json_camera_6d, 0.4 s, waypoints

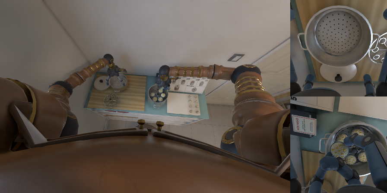R 170 -101 938, 12 26 96, -65 75 -12, 96, tips 0 -141 158, 30 0 179, 0 -26 113, -31 0 179. L -309 -204 1074, 0 40 92, 67 68 -30, 195, tips 0 124 169, 123 0 170, 0 -124 170, -124 0 170. Base. Camera 1050, 0 -39 -92
{"right": {"position": [0.170, -0.101, 0.938], "rotation": [0.749, 0.609, -0.261, -0.651, 0.749, -0.120], "gripper": 0.096, "thumb": [0.000, -0.141, 0.158], "index": [0.030, 0.000, 0.179], "middle": [0.000, -0.026, 0.113], "ring": [-0.031, 0.000, 0.179]}, "left": {"position": [-0.309, -0.204, 1.074], "rotation": [0.743, -0.613, 0.268, 0.669, 0.681, -0.297], "gripper": 0.195, "thumb": [0.000, 0.124, 0.169], "index": [0.123, 0.000, 0.170], "middle": [0.000, -0.124, 0.170], "ring": [-0.124, 0.000, 0.170]}, "base": [0.000, 0.000, 0.000]}

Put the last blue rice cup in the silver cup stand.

{"right": {"position": [0.154, -0.103, 0.938], "rotation": [0.914, 0.372, -0.161, -0.398, 0.899, -0.184], "gripper": 0.095, "thumb": [0.000, -0.141, 0.158], "index": [0.021, 0.000, 0.175], "middle": [0.000, -0.026, 0.113], "ring": [-0.022, 0.000, 0.176]}, "left": {"position": [-0.308, -0.204, 1.074], "rotation": [0.743, -0.613, 0.268, 0.669, 0.682, -0.297], "gripper": 0.195, "thumb": [0.000, 0.124, 0.170], "index": [0.123, 0.000, 0.170], "middle": [0.000, -0.124, 0.170], "ring": [-0.124, 0.000, 0.170]}, "base": [0.000, 0.000, 0.000]}
